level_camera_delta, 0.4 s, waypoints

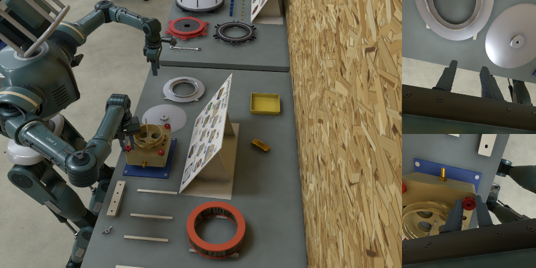R -286 1077 1080, 0 100 0, -95 0 -33, 23. L -212 1038 1526, 0 100 0, -11 0 -99, 43. Base. Camera 2019, -1 68 73, 100 1 0

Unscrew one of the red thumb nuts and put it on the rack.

R500501500500404500477 L500499500500500500500 B500500500
